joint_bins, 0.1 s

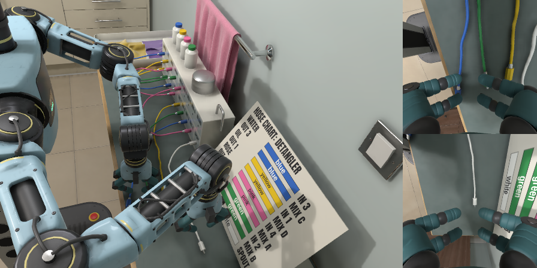R joints 76 82 -76 111 88 -91 29, 417 -384 910, 0 0 -100, 100 0 0, 24, tips 19 -20 109, 19 20 109, -19 20 109, -19 -20 109. L joints 74 -18 -95 77 75 -88 -96, 306 -177 820, 0 3 -100, 98 -22 0, 22, tips 19 19 109, 19 -19 109, -19 -20 109, -19 19 109. Torso joints 651. Base. Camera 224 -723 1590, 31 65 -69, 93 -34 10

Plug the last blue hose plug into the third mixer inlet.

128 128 128 128 128 128 128 55 128 128 128 128 128 128 128 128 128 128 128 128 127 126 126 129 127 128 126 51 128 128 128 128 128 128 128 128 128 128 128 128 128 128 128 128
